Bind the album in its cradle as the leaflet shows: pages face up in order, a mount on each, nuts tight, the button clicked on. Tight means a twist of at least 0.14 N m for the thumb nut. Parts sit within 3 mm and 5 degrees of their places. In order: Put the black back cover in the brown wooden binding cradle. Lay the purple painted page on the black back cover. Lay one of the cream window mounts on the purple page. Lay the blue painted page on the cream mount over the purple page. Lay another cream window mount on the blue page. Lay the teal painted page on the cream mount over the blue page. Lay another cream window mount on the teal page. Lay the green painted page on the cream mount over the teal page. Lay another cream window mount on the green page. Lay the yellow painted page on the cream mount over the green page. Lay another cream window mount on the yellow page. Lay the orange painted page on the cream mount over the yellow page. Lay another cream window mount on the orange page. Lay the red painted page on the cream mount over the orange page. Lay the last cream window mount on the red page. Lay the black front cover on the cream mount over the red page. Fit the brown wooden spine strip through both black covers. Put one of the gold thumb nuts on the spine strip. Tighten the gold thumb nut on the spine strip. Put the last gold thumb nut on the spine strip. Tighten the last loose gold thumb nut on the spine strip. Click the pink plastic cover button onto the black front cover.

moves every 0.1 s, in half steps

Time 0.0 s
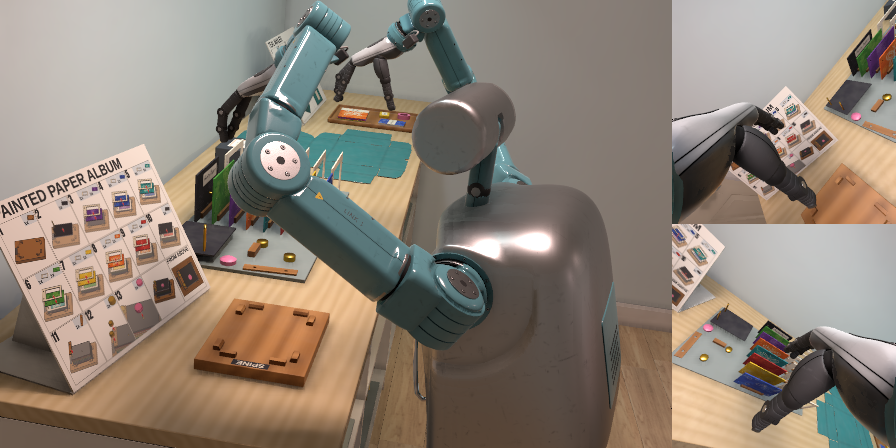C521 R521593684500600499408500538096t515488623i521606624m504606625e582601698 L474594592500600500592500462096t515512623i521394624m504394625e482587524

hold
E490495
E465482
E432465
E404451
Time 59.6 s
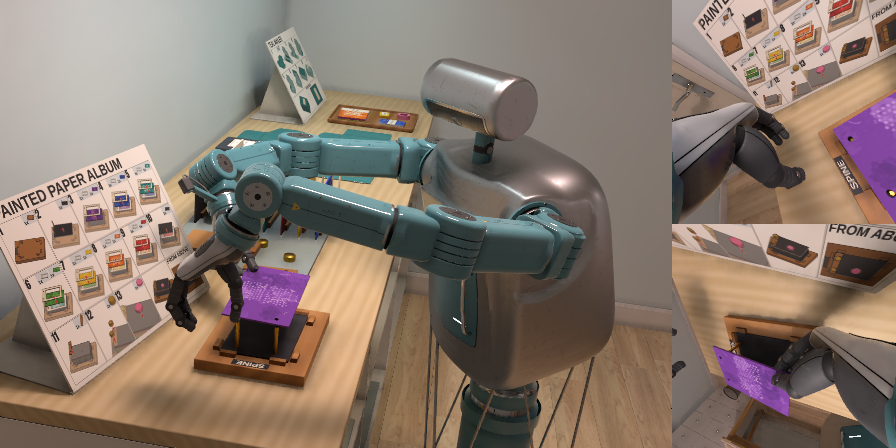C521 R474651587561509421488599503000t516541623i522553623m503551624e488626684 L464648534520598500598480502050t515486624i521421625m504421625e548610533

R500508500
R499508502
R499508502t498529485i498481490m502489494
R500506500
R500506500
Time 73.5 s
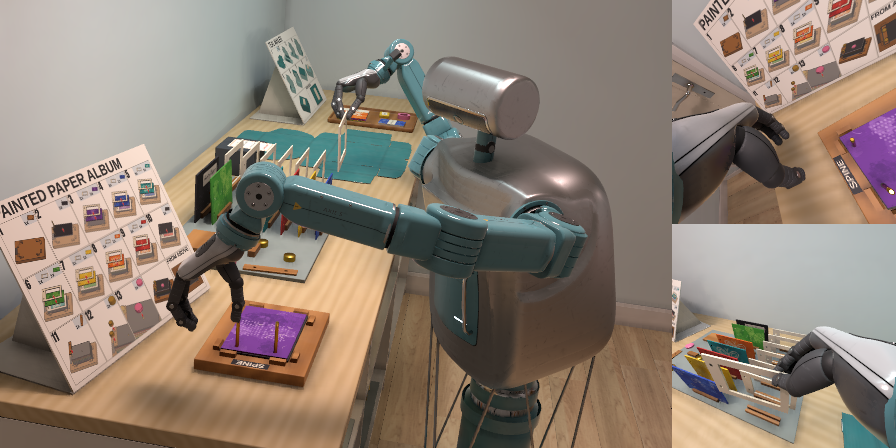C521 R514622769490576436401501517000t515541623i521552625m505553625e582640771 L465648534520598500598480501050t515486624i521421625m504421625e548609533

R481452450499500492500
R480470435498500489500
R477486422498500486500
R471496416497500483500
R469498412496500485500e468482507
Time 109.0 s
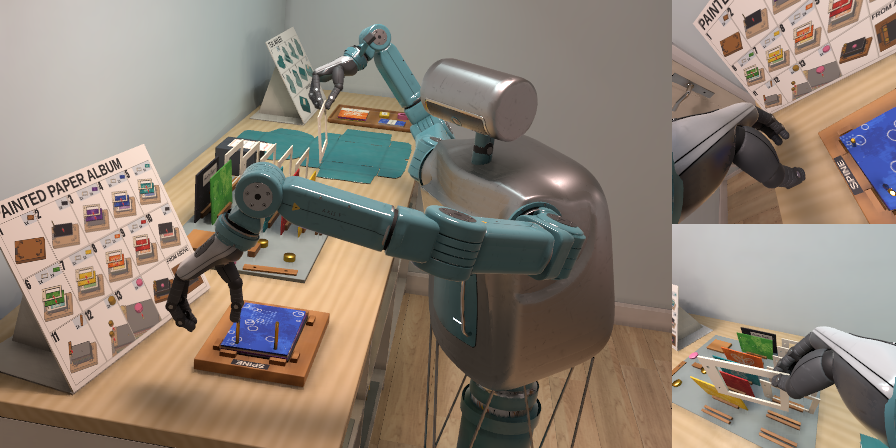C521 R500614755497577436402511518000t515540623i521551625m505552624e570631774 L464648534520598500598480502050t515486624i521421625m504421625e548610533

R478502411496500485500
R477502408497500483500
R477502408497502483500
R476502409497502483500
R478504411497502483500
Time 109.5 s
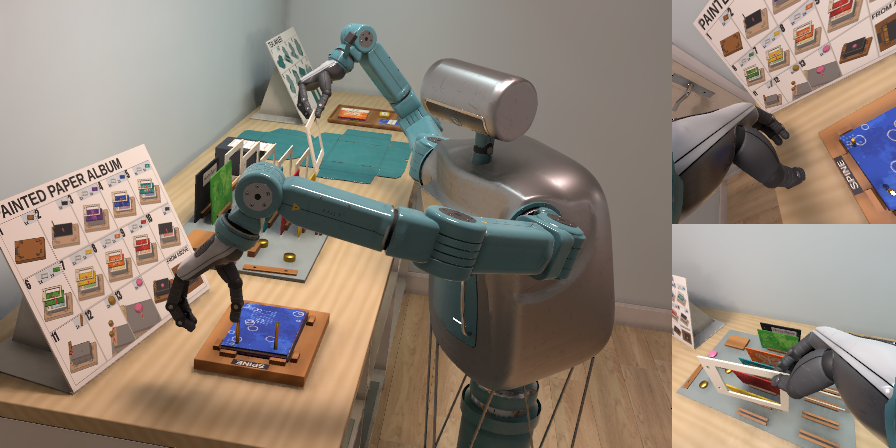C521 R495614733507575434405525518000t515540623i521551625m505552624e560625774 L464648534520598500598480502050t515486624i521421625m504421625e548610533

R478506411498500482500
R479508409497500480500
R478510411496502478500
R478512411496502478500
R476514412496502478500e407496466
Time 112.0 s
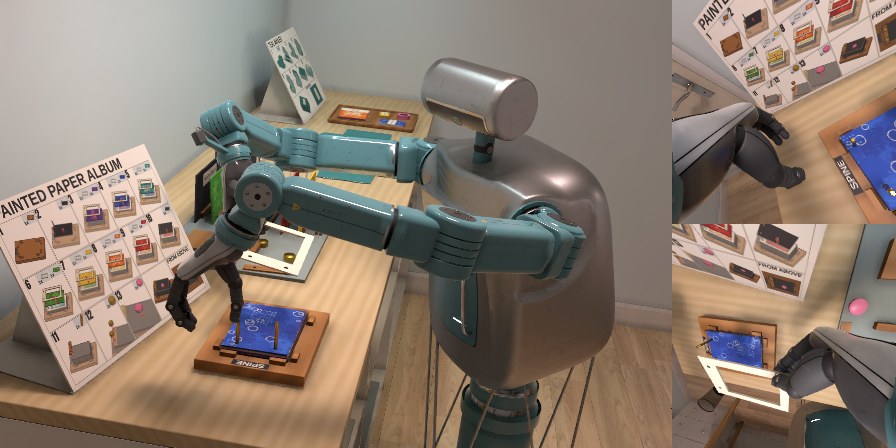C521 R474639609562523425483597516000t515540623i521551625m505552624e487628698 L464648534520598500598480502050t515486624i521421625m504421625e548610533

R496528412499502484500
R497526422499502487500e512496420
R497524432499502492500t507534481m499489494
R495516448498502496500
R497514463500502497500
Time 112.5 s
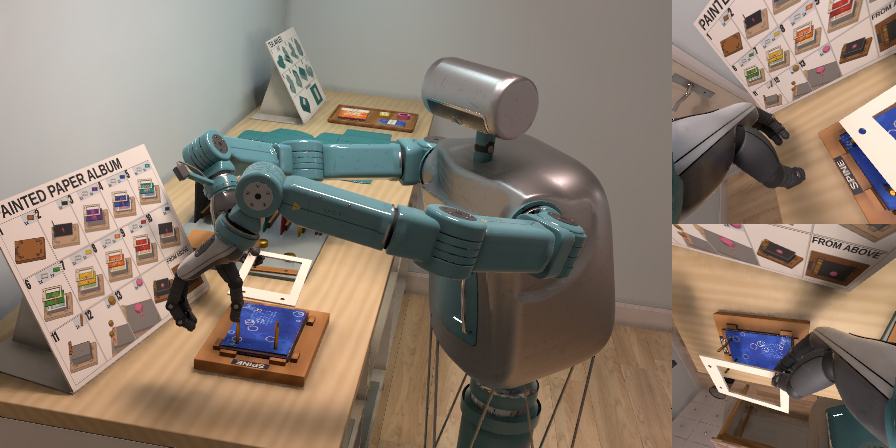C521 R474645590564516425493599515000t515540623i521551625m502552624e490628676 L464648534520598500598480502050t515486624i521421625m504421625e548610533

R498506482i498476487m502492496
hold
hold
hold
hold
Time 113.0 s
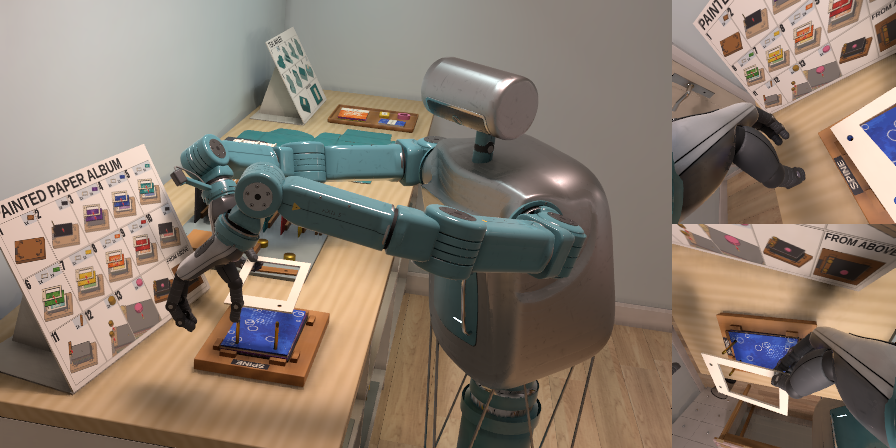C521 R474646587563516424494599515000t516540623i521552625m503552624e491628674 L464648534520598500598480501050t515486624i521421625m504421625e548610533

Re499488502
Re498478506
Re498474506
Re498476506
Re499474504
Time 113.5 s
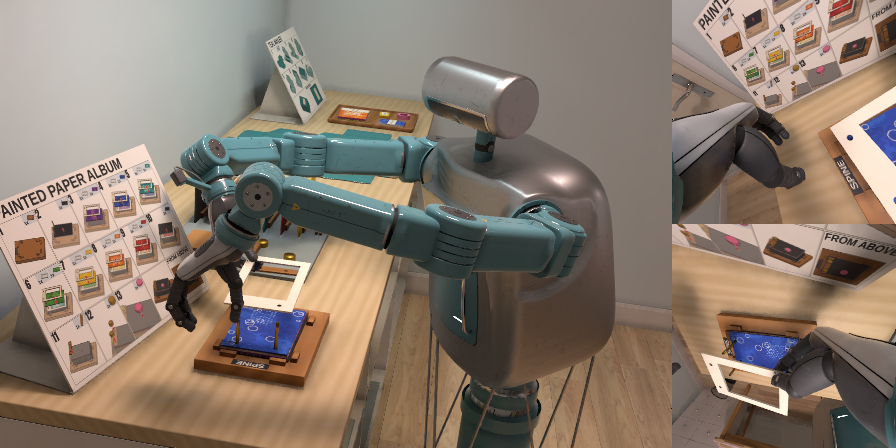C521 R474646587563516424494599515000t516540623i521552625m503552624e491623675 L464648534520598500598480502050t515486624i521421625m504421625e548609533

Re500474503
Rt505533482m502491495
hold
hold
R500504500
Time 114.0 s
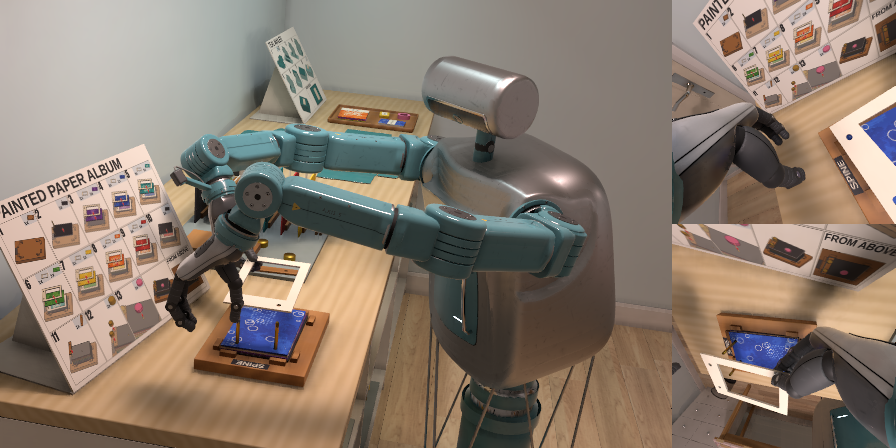C521 R474646587563516424494599515000t516541623i521552625m504552625e491620676 L464648534520598500598480502050t515486624i521421625m504421625e548609533

R500508500i497475486m501490494
R502512501
R500516503e495500511
R502518504502502501500m499489494
R500518503
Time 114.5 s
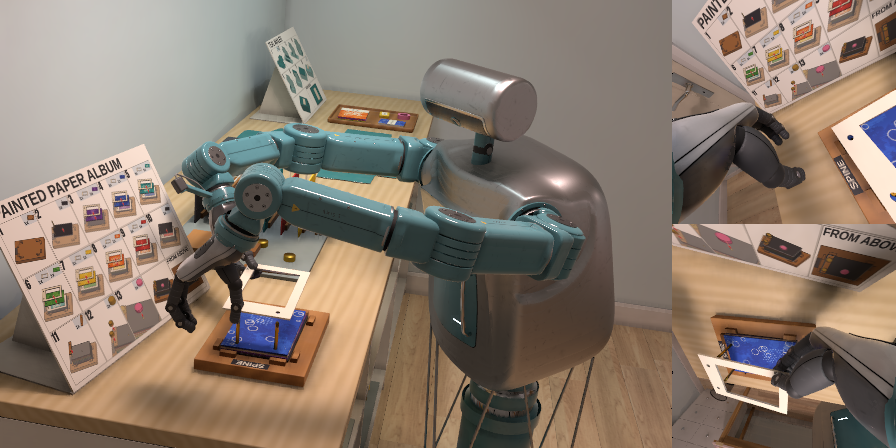C521 R474650588563516424494599516000t516540623i522552625m504552624e490620678 L464648534520598500598480502050t515486624i521421625m504421625e548610533

R500512503
R500508503m502491495
hold
R500502500
hold
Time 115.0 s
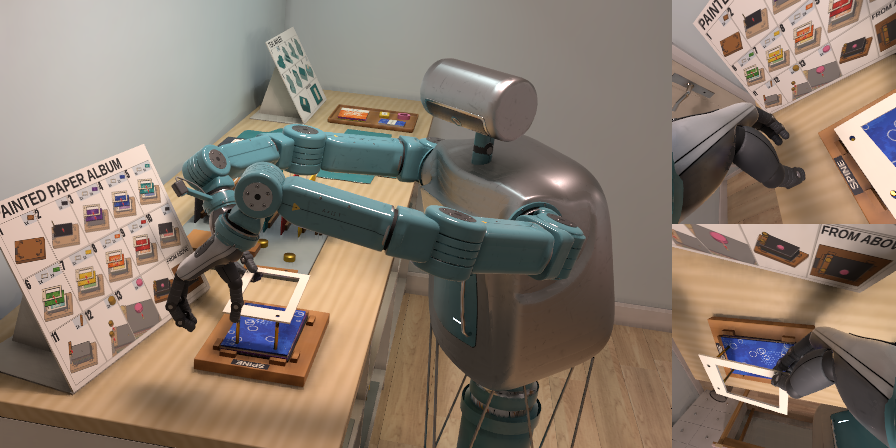C521 R474652588562517424493599516000t516541623i522552625m503552624e490621678 L464648534520598500598480502050t515486624i521421625m504421625e548610533

hold
R500502500
R500504500
R500506500
R498506499
R498508499
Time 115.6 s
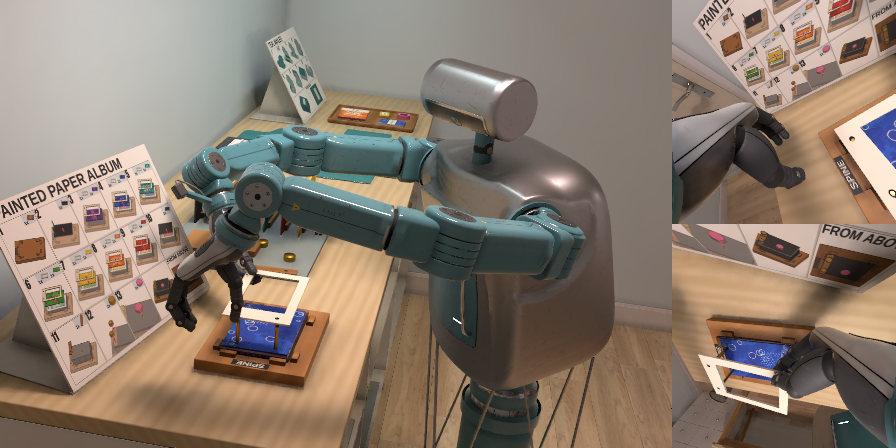C521 R474653588562516424493599516000t516541623i522552625m503552624e490622678 L464648534520598500598480502050t515486624i521421625m504421625e548610533

R500508500
R500508500
R500506500
R500506500t504532482m502489494
R500506500
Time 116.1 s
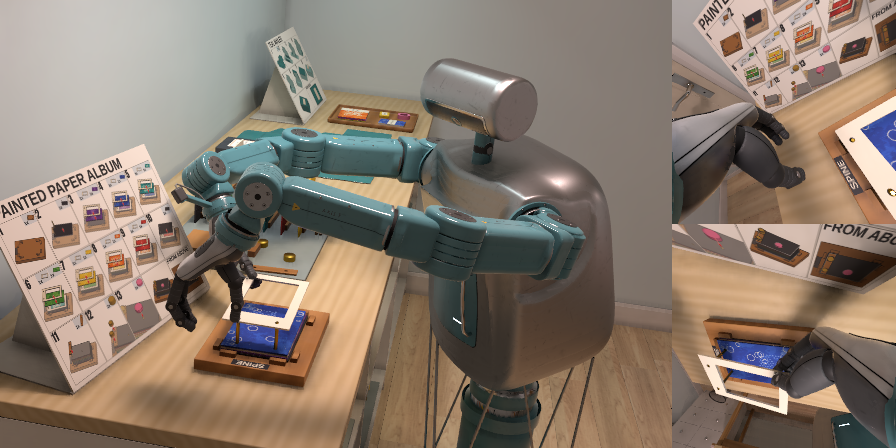C521 R474655588562516424493599516000t516541623i522552625m505552625e490623678 L464648534520598500598480502050t515486624i521421625m504421625e548610533

R500506500
hold
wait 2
R500502500
R500506500
R500508500m498488493
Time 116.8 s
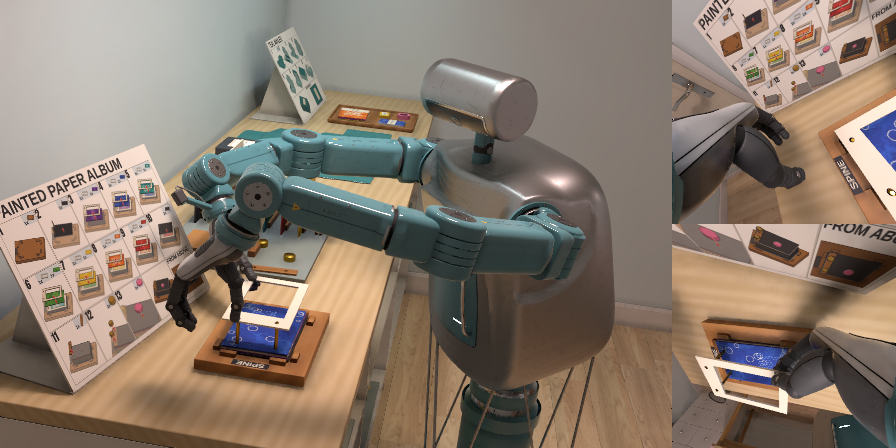C521 R474656588562516424493599516000t516540623i522551625m507552625e490624678 L464648534520598500598480502050t515486624i521421625m504421625e548610533

R500510500
R502508501
R502506501m502490495
hold
hold
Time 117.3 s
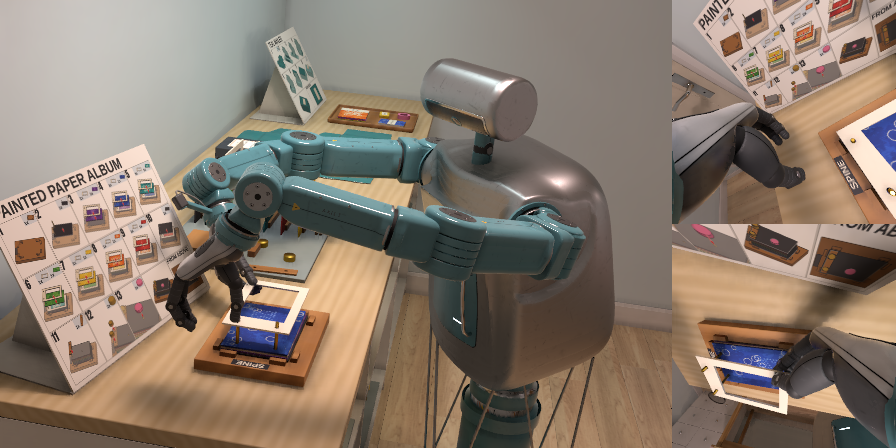C521 R474658588562516424493599516000t516541623i522551625m505553625e490625679 L464648534520598500598480502050t515486624i521421625m504421625e548610533

Rm500488494
hold
Rt503525488i497481490m499490494
Rt501509497i499493497m499497498
Rt500499500i500501500m500501500
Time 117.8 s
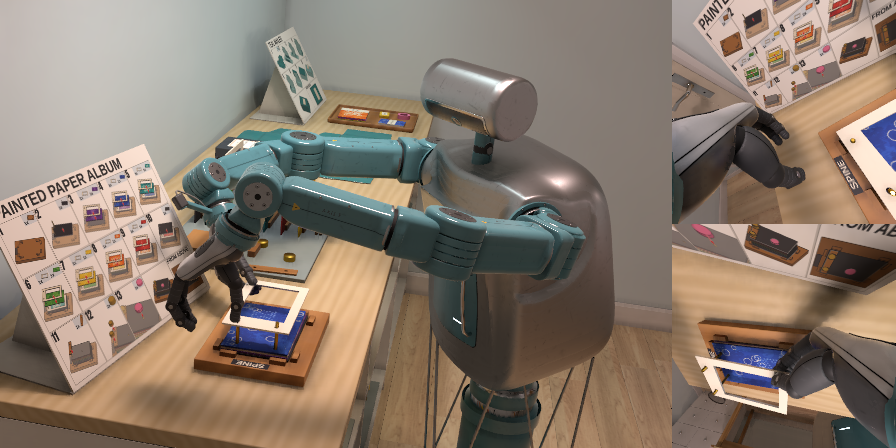C521 R474658588562517424493599516000t516540623i522552625m505553625e490625679 L464648534520598500598480502050t515486624i521421625m504421625e548610533

Rt500499500i500501500m501502500
Rt500499500i500502500m501502500
Rt500499500i500502500m501502500
Rt500496500i500506500m500505500
Rt499494500i499506499m499504500
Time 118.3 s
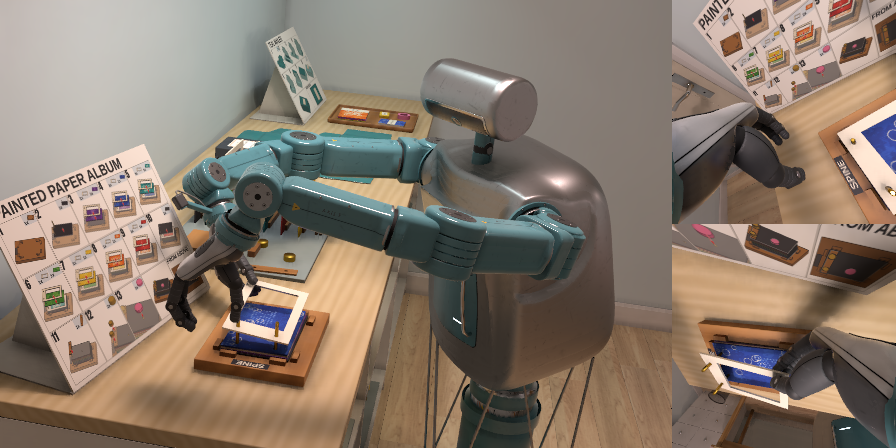C521 R474658588562516424493599516004t516537623i522556626m506556625e490625679 L464648534520598500598480502050t515486624i521421625m504421625e548610533

Rt499496501i499505500m498504500
Rt499499501i499502500
hold
hold
hold
R499500504
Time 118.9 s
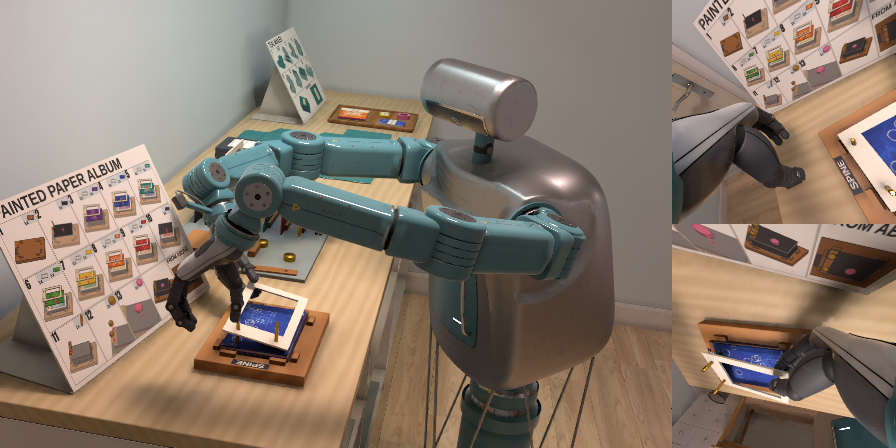C521 R474658588562516424493599516012t515534624i521560625m504560625e490625679 L464648534520598500598480502050t515486624i521421625m504421625e548610533

R500500510t500499500
R503498517
R502498521i500501500m500501500
R501498523
R501498523
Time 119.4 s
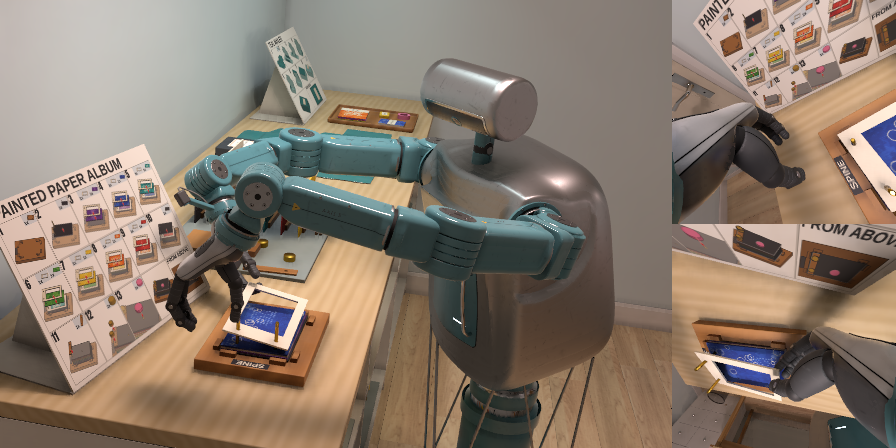C521 R474658593562517424493599516013t515533624i521561625m504561625e488625685 L464648534520598500598480501050t515486624i521421625m504421625e548610533

R502498521
R501498520t500499500
R500500514
R500500510
hold
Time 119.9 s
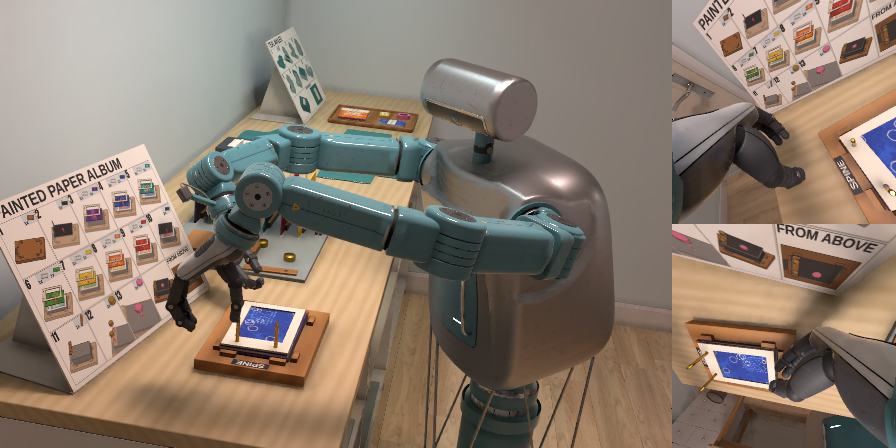C521 R474657597562516424493599516014t515532624i521561625m504561625e488624690 L464648534520598500598480502050t515486624i521421625m504421625e548610533

hold
hold
R502490518501500506500
R504478540502500514500
R504462564502498521500e504458574
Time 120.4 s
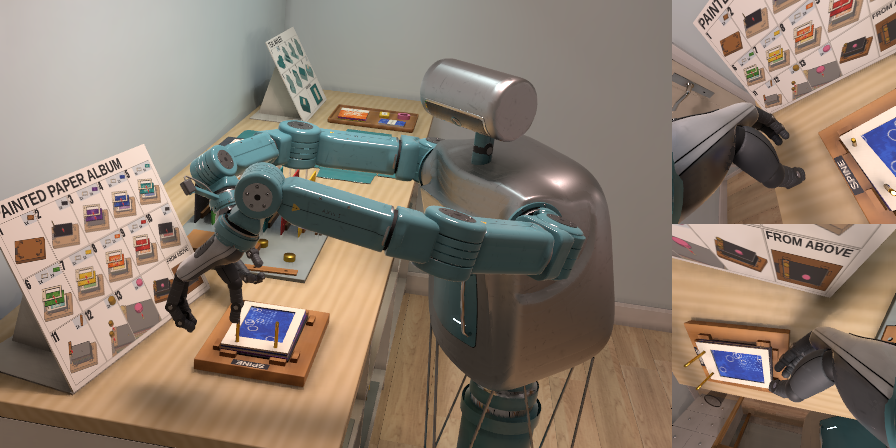C521 R475655601561520424489598517015t515532624i521561625m504561625e487622695 L464648534520598500598480502050t515486624i521421625m504421625e548610533

R505452579501498526500
R505446589502498528500
R504448591505496528500i500501500m500501500
R505448589505496528500
R505452589504496530500
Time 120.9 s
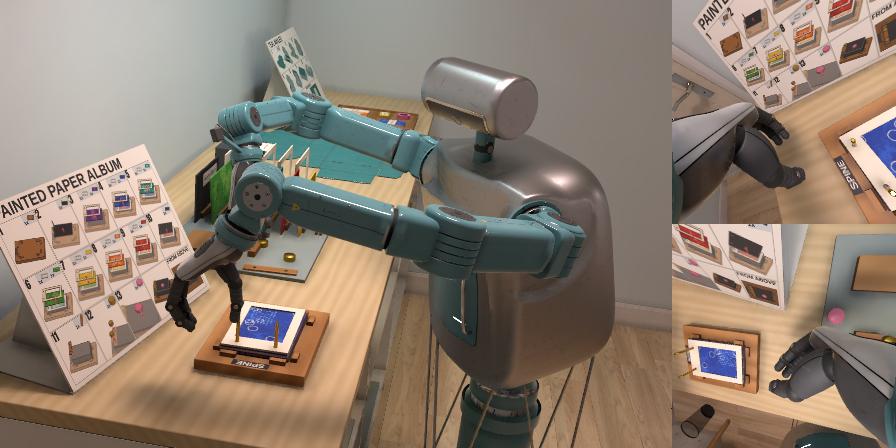C521 R476642624555537425464591518015t515532624i521562625m504562625e492611719 L464648534520598501598480501050t515486624i521421625m504421625e548610533

R504458591504496530500t500499500e537474580
R503462593504496530500
R503464593504496530500
R503468593504496532500
R502474594506496533500
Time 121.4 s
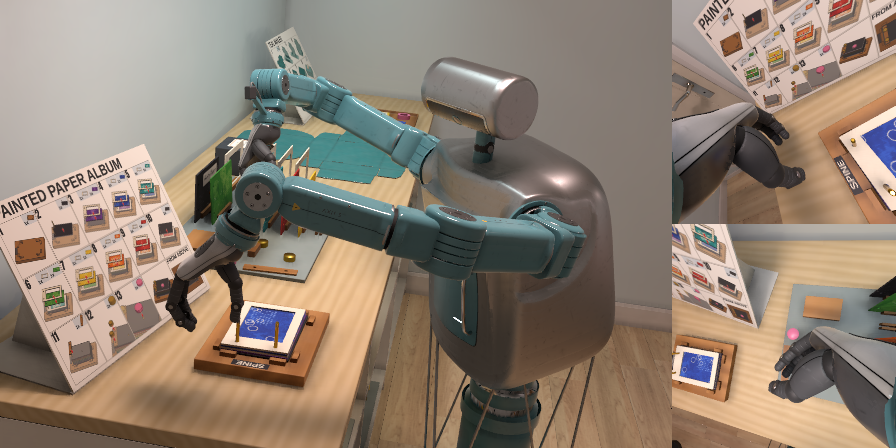C521 R476633650544554428439576519016t515531625i521562625m504562625e503608741 L464648534520598501598480501050t515486624i521421625m504421625e548610533

R501476596506496533500
R502478594504496532500
R503480593503496534500
R505482594504496532500
R505486594504496532500
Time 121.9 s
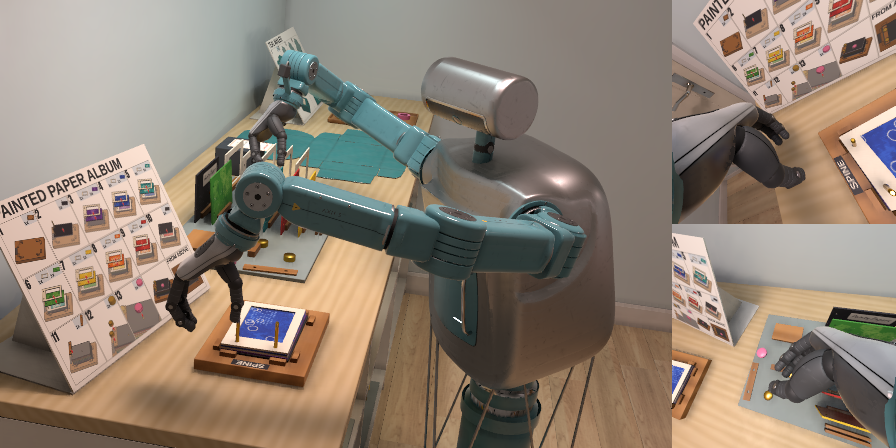C521 R476627675527567431417553520016t515531625i521562625m504562625e519614759 L464648534520598501598480501050t515486624i521421625m504421625e548610533

R505494594504496532500
R503500596505498531500
R505508597504498530500
R508516596503496527500t500501500m500499500e583558535
R509522597503496527500
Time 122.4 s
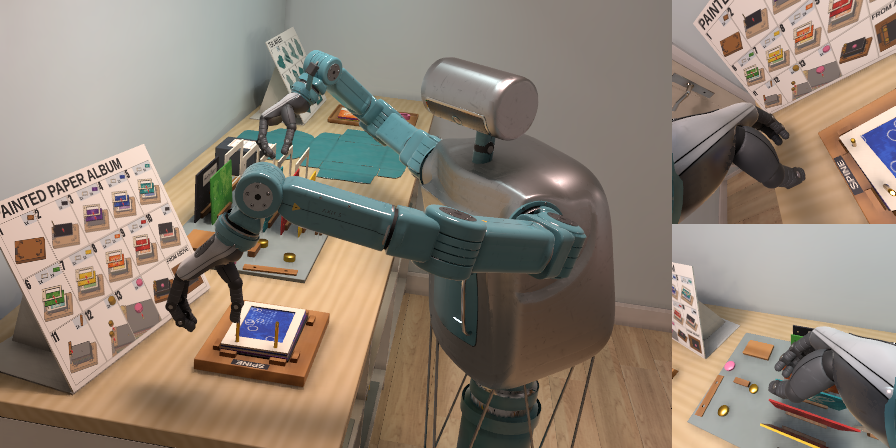C521 R477628701508575434405526518016t515531624i521562625m504562625e540627771 L464648534520598500598480501050t515486624i521421625m504421625e548610533

R509526597503498527500e584566516 Le500502500
R509528597503498527500
R510530593503498527500t500501500
R506540575503498520500i500499500
R503544551502498514500i500499500e547542492
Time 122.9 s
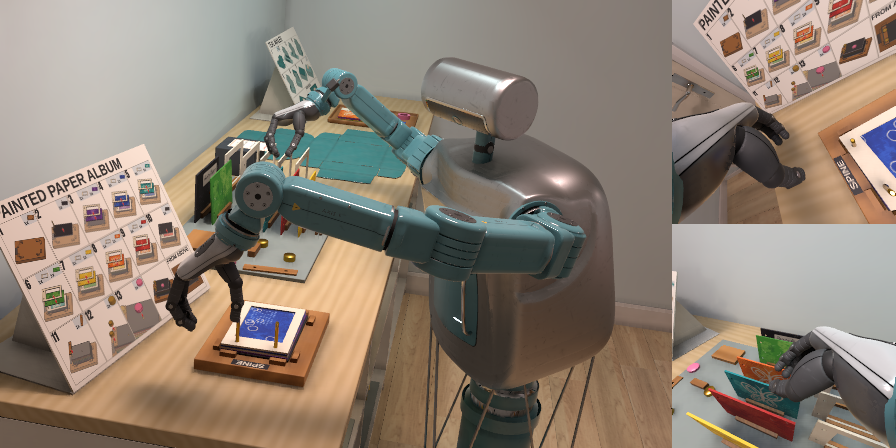C521 R478637726491576436401503517014t515533624i521562625m504561625e562643773 L464648534520598500598480501050t515486624i521421625m504421625e548610533

R500542527 Le499492502
R499536512
R500528503e512512496
R502522501t500501500
R500516500i500499500m500499500
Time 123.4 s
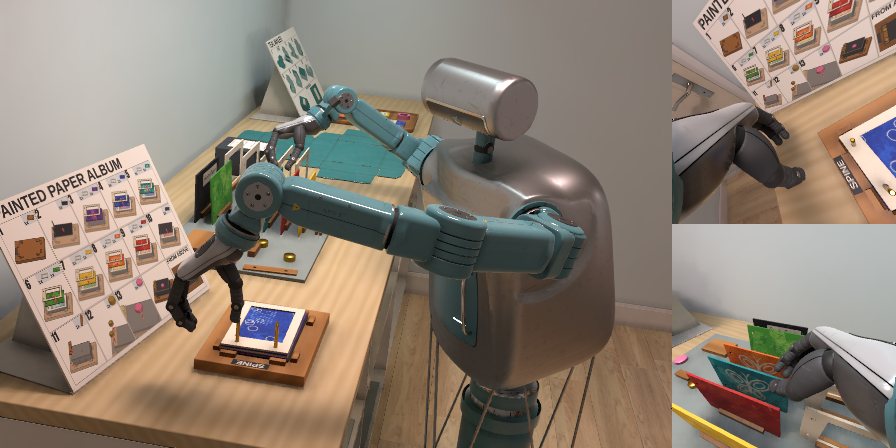C521 R478646730489576436401500516014t515533624i521561625m504561625e567649771 L464648534520598500598480501050t515486624i521421625m504421625e548610533

R500514500
R500514500
R500516500t500499500
R500510500
hold
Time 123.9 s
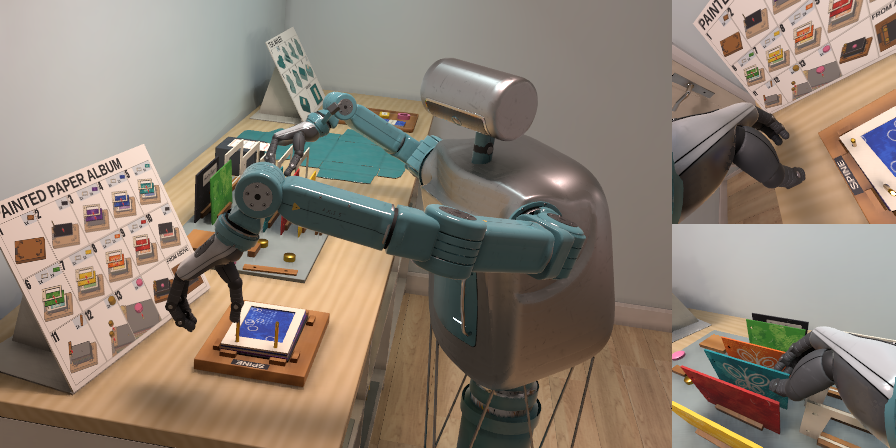C521 R478649730490576436401500516012t515533624i521560625m504561625e569649771 L464648534520598500598480502050t515486624i521421625m504421625e548610533

hold
Rt500505500i500495500m500495500
hold
Rt500505500i500495500m500495500
Rt500505500i500494500m500495500
Rt500505500i500495500m500495500
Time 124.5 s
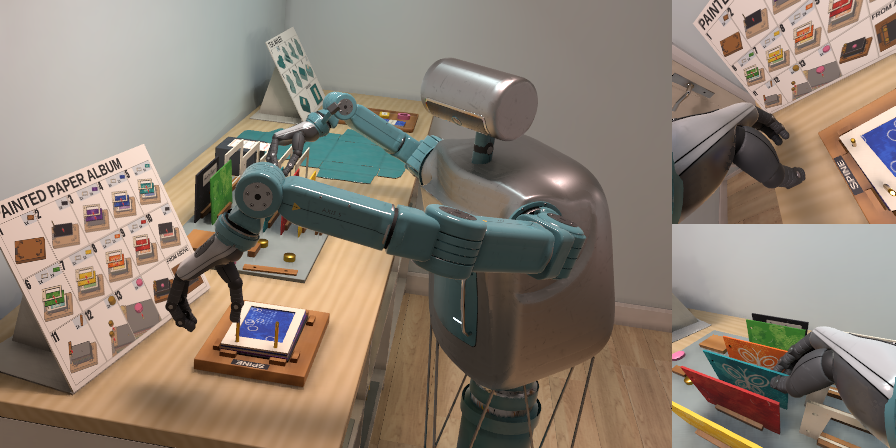C521 R478649730490576436401500516002t515538625i521555626m504555625e569649771 L464648534520598500598480502050t515486624i521421625m504421625e548610533

Rt500502500m500498500
Rt502515494i499491495m500496497
Rt504529486i498483491m500492495
Rt505538477i498476486m501488492
Rt505536479m501488493
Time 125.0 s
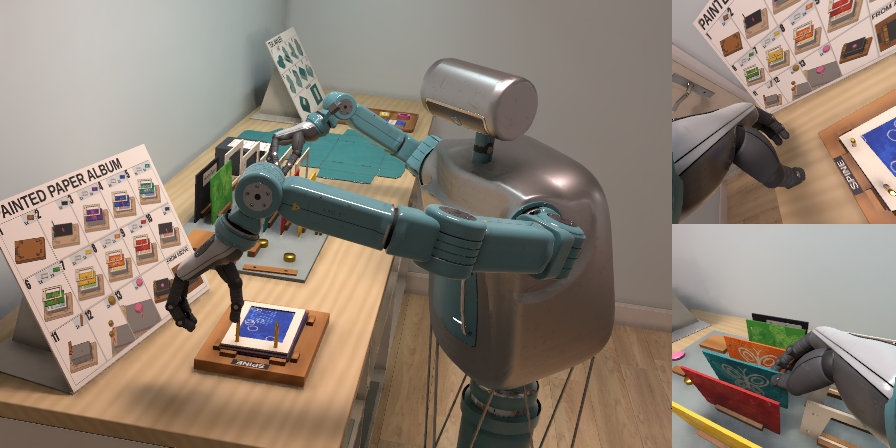C521 R478649730490576436401500516000t516541624i525552625m504553625e569649771 L464648534520598500598480502050t515486624i521421625m504421625e548610533

Rt504537479m500488493
Rt504536480i496475487
hold
hold
hold
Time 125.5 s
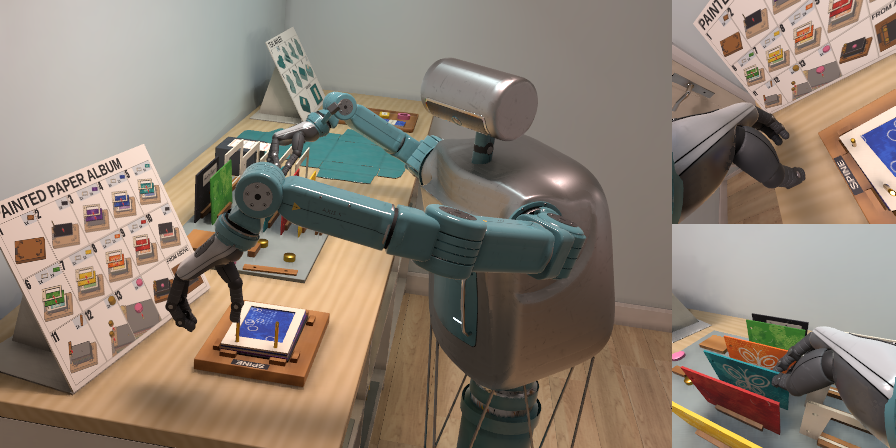C521 R478649730489576436401500516000t514541624i521552625m501553624e569649771 L464648534520598500598480502050t515486624i521421625m504421625e548610533

R500482500
R500458497
R500436493e465478507
R499422484
R496422468500500497500
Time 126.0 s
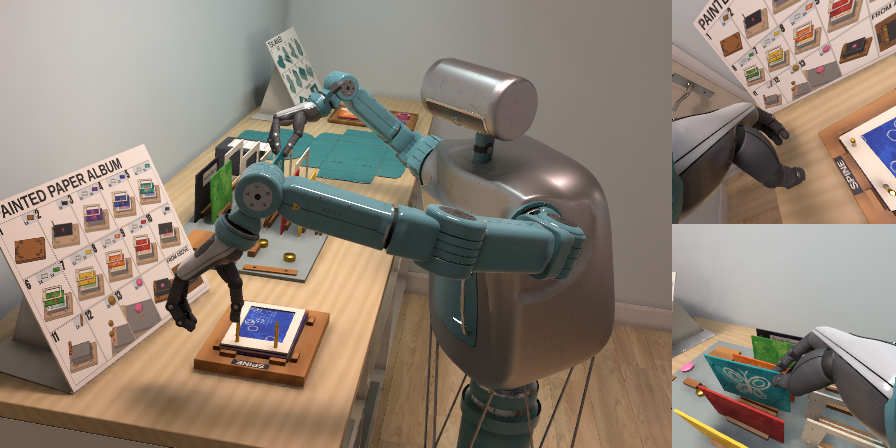C521 R478634727489576436401500517000t514541624i521552625m501552624e563645772 L464648534520598500598480502050t515486624i521421625m504421625e548610533

R494434449
R494446432499500494500
R494454422499500494500
R492460418499500492500
R492466421497500490500
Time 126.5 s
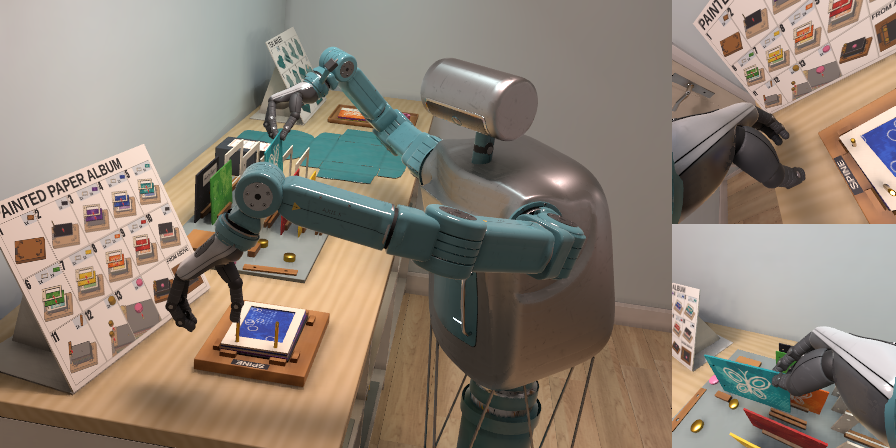C521 R477622710493576436402506517000t514541624i521552625m501552624e547632772 L464648534520598500598480502050t515486624i521421625m504421625e548610533

R492474425496502488500t506536479i497475486m504487494
R492482428496502485500
R494490432497500480500
R495498438496500475500
R494506442495502472500e454462472
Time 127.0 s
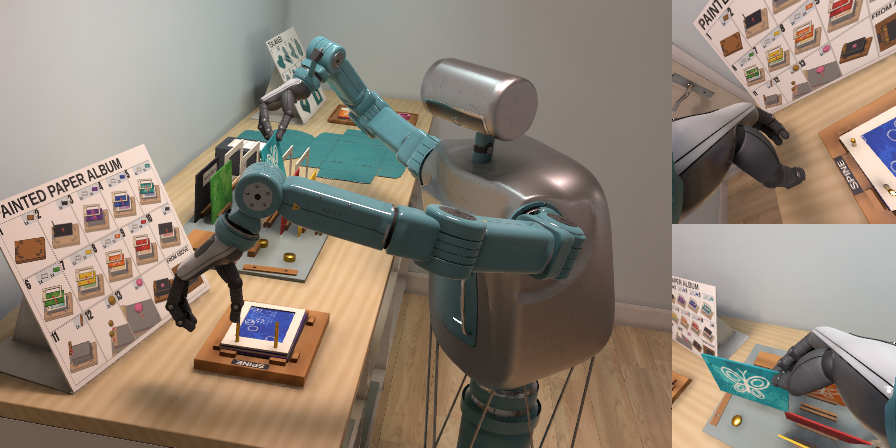C521 R475618690507574433405525517000t515541624i521552625m504553625e530621767 L464648534520598500598480502050t515486624i521421625m504421625e548610533

R495512445496502470500
R498514444495502469500
R497518446495502469500
R497516446495502469500
R498514444496502468500e461476465
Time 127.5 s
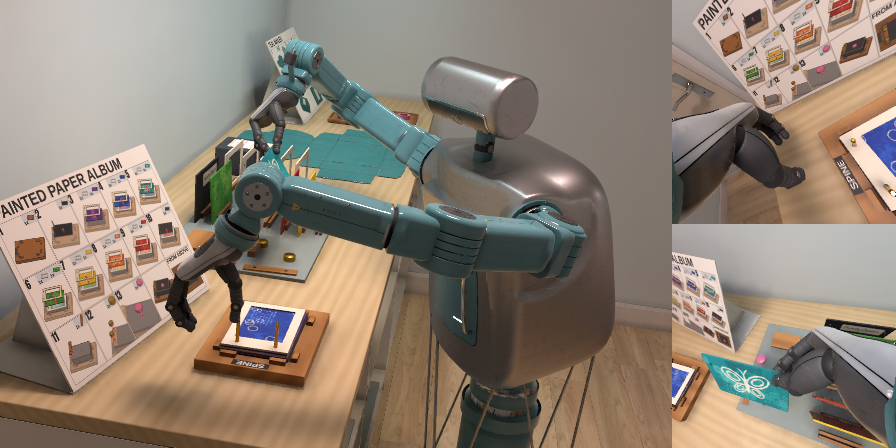C521 R475622675527566430417552517000t515541624i521552625m504553625e519613758 L464648534520598500598480502050t515486624i521421625m504421625e548609533

R498516444494502467500
R495516445493504468500
R495518445495504469500
R497516446495502469500
R496518443495502469500
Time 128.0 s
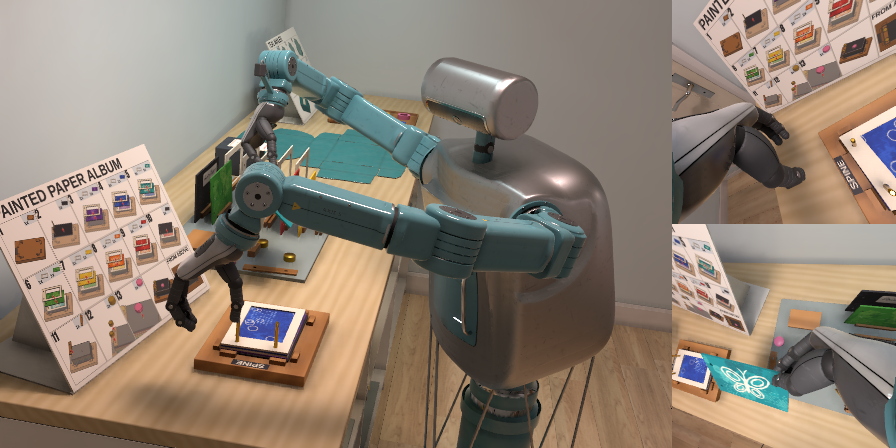C521 R475626660543552427436575516000t515541624i521552625m504553625e509609748 L464648534520598500598480502050t515486624i521421625m504421625e548609533

R497520439495502472500
R497520434495502472500e466494451
R500520431495502472500
R499520426496502475500
R498524420495502477500
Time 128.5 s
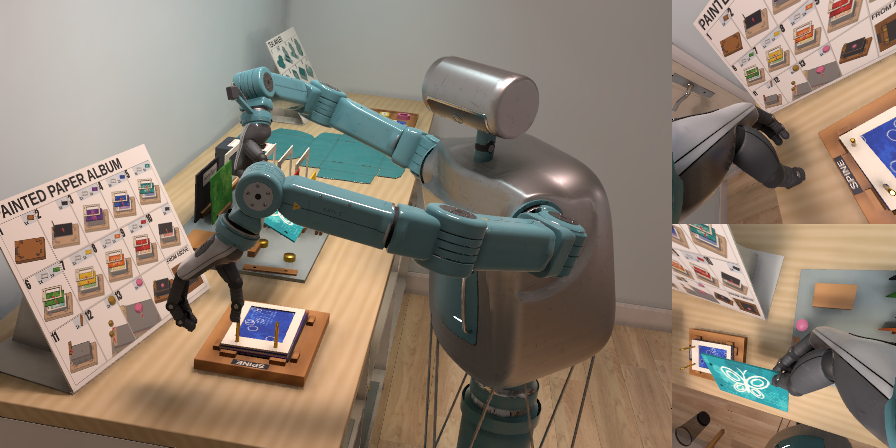C521 R475631641554537424458589514000t515541624i521552625m504553625e499609734 L464648534520598500598480502050t515486624i521421625m504421625e548609534

R497526417496502478500
R497526414496502478500e469506429
R498524410495502479500
R499526408495502479500
R499526408497502480500
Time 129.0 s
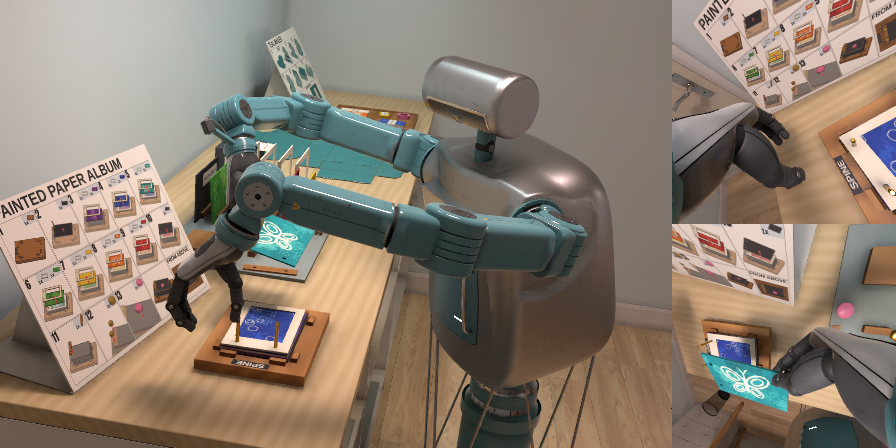C521 R475638617559523423477597511000t515541624i521552625m504553625e491612714 L464648534520598500598480502050t515486624i521421625m504421625e548609534

R499526408497502480500
R498526410497502480500t505536480i497474485
R496528412497502483500e496518409
R496526419498502489500
R495522431499502492500
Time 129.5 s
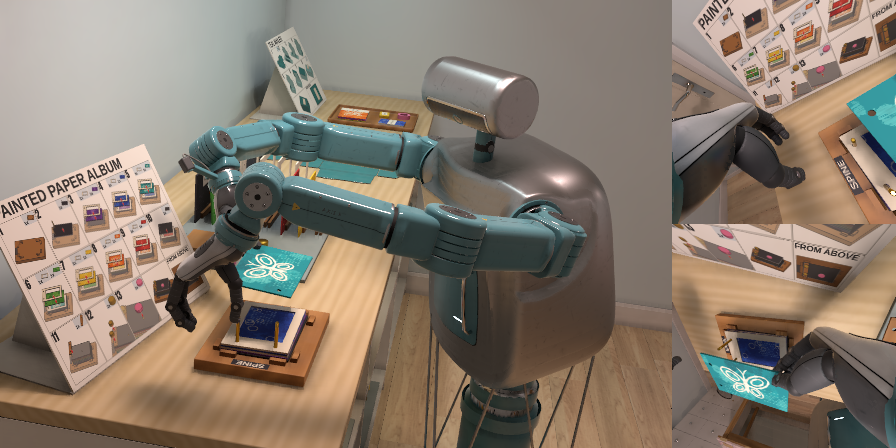C521 R474644593561513422492599510000t515541624i521552625m504553625e488618690 L464648534520598500598480502050t515486624i521421625m504421625e548609533

R497516449497502493500
R498512464
R498508482
hold
hold
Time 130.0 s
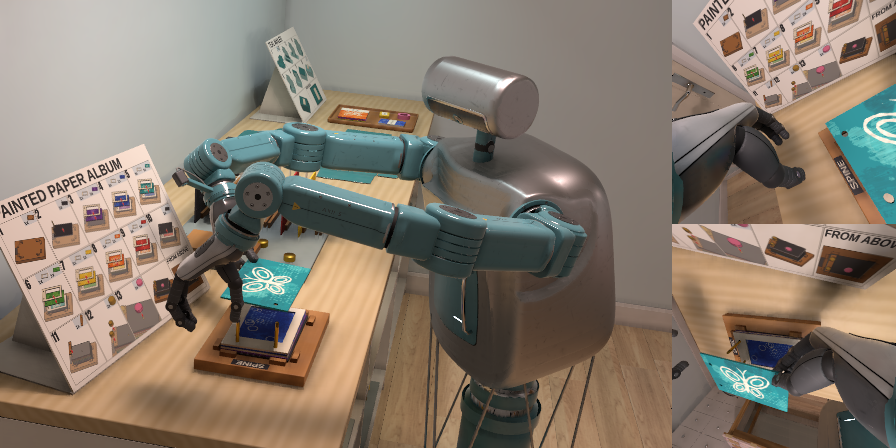C521 R474646587561511421494599509000t515541624i521552625m504553625e490620680 L464648534520598500598480502050t515486624i521421625m504421625e548609533

hold
R500502500501500498500
R500506500502498497500
R500512500505498496500
R499516502508498496500
